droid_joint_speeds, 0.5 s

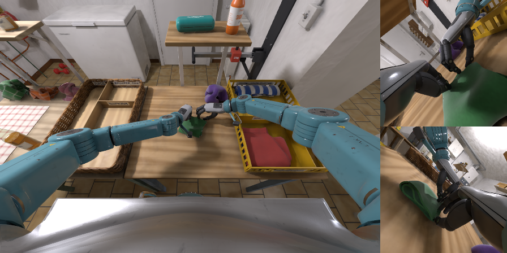R joints 67 24 -97 49 -16 44 72, 544 -66 24, 8 44 -89, 16 88 45, 19, tips 16 32 123, 21 64 124, 4 66 125. L joints 54 22 -84 88 -5 -47 74, 543 8 27, 32 -13 -94, -87 35 -35, 0, tips 14 -49 122, 22 -45 124, 8 -51 126. Torso joints 340. Base. Head 0 57. Camera 126 0 582, 54 0 -84, 0 -100 0

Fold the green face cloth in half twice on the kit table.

[0.00, 0.00, 0.00, 0.00, 0.00, 0.00, 0.00, 0.78, 0.000, -0.005, 0.002, 0.000, 0.002, 0.001, 0.000, 0.000, 0.002, 0.00, 0.03, 0.01, 0.01, 0.01, 0.03, -0.01, 1.00, 0.000, 0.000, 0.000, 0.000, 0.000, 0.000, 0.000, 0.000, 0.000, 0.000, 0.000, 0.000, 0.000, 0.00, 0.00]
